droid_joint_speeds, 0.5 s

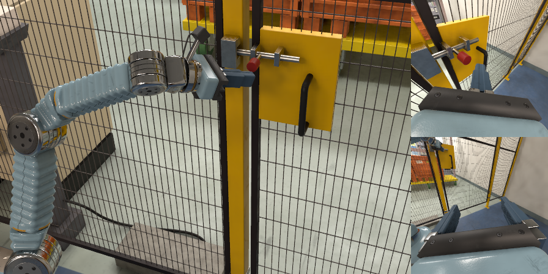R joints -10 -31 -31 112 52 71 74, 349 -298 975, 62 78 -7, 77 -58 27, 94. L joints 25 -2 27 67 114 -56 33, 503 513 1111, 66 68 -31, 67 -72 -16, 0. Torso joints 253. Camera 800 -363 1621, -34 74 -58, 92 38 -5

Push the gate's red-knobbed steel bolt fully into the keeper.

[0.00, 0.00, 0.00, 0.00, 0.00, 0.00, 0.00, 0.00, -0.26, -0.08, 0.29, 0.12, -0.08, -0.71, 0.31, 0.26, 0.000]
